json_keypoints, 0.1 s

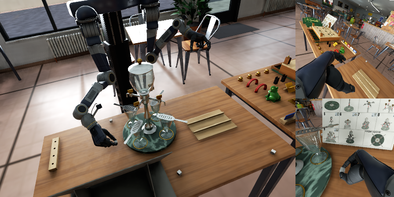R 529 -360 35, 20 56 -80, 94 -33 0, 5, tips 15 32 124, 16 59 126, 7 45 65, -10 42 57, -22 41 52. L 431 324 313, 67 -46 -58, -57 -82 0, 85, tips 15 4 124, 24 -96 126, 7 -96 125, -10 -40 66, -21 -39 59. Base. Camera 1172 -470 765, -70 37 -61, 53 84 -10
{"right": {"points": [504.7, -427.0, 131.1, 517.3, -355.4, 34.8, 540.5, -363.6, 34.9], "thumb": [14.9, 32.3, 124.0], "index": [15.6, 58.8, 125.8], "middle": [6.8, 44.9, 64.5], "ring": [-9.7, 42.1, 57.3], "little": [-21.9, 41.1, 51.9]}, "left": {"points": [350.4, 380.2, 382.3, 401.2, 281.5, 312.9, 461.1, 367.5, 313.4], "thumb": [15.2, 3.5, 124.3], "index": [23.9, -96.3, 125.6], "middle": [6.6, -96.3, 125.0], "ring": [-9.7, -39.9, 66.2], "little": [-21.2, -38.8, 59.2]}, "base": [0.0, 0.0, 0.000]}

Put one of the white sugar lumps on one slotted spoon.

{"right": {"points": [505.5, -427.3, 137.3, 520.3, -356.4, 41.0, 539.2, -363.1, 41.1], "thumb": [15.4, 40.2, 121.6], "index": [16.6, 50.3, 123.0], "middle": [6.7, 44.4, 64.7], "ring": [-9.8, 42.3, 57.3], "little": [-21.4, 40.8, 52.1]}, "left": {"points": [350.3, 380.2, 382.3, 401.2, 281.6, 313.0, 460.8, 367.3, 313.5], "thumb": [15.1, 2.9, 124.3], "index": [23.8, -96.5, 125.6], "middle": [6.5, -96.2, 125.2], "little": [-21.0, -38.9, 58.5]}, "base": [0.2, 0.2, 0.000]}
